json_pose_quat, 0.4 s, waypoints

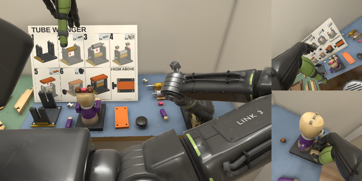R 373 -430 42, 28 0 -96, -1 -100 0, 13, tips 16 34 124, 24 59 125, 6 64 125, -10 41 62, -22 40 56. L 355 -64 361, 0 0 -100, -100 0 0, 96, tips 15 12 123, 21 -106 124, 4 -106 125, -13 -107 122, -28 -104 102. Camera -109 -205 546, 78 -3 -62, -4 -100 0
{"right": {"position": [0.373, -0.430, 0.042], "rotation": [0.001, 0.990, -0.004, 0.141], "gripper": 0.013, "thumb": [0.016, 0.034, 0.124], "index": [0.024, 0.059, 0.125], "middle": [0.006, 0.064, 0.125], "ring": [-0.010, 0.041, 0.062], "little": [-0.022, 0.040, 0.056]}, "left": {"position": [0.355, -0.064, 0.361], "rotation": [0.001, -0.707, 0.707, 0.001], "gripper": 0.096, "thumb": [0.015, 0.012, 0.123], "index": [0.021, -0.106, 0.124], "middle": [0.004, -0.106, 0.125], "ring": [-0.013, -0.107, 0.122], "little": [-0.028, -0.104, 0.102]}}

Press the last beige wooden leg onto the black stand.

{"right": {"position": [0.373, -0.429, 0.044], "rotation": [0.000, 0.990, -0.004, 0.139], "gripper": 0.017, "thumb": [0.016, 0.031, 0.124], "index": [0.024, 0.061, 0.125], "little": [-0.021, 0.039, 0.056]}, "left": {"position": [0.355, -0.063, 0.361], "rotation": [0.000, -0.707, 0.707, 0.000]}}
